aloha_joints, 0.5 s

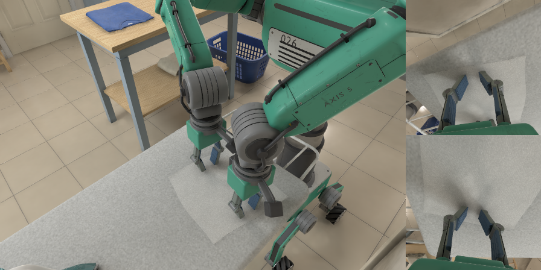R joints 114 0 63 79 -60 -70 -15, 510 31 894, 0 0 -100, 99 -12 0, 25. L joints 136 7 25 96 -30 -49 -62, 527 180 894, 0 0 -100, 99 -12 0, 25. Torso joints 223. Camera 782 378 1413, -43 -57 -69, -78 63 -4
[2.374, 0.121, 0.435, 1.672, -0.523, -0.847, -1.079, 0.22, 1.991, -0.004, 1.098, 1.378, -1.043, -1.226, -0.263, 0.22, 0.223]

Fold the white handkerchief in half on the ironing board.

[2.372, 0.122, 0.432, 1.673, -0.524, -0.843, -1.079, 0.22, 1.989, -0.006, 1.093, 1.378, -1.043, -1.221, -0.263, 0.22, 0.223]
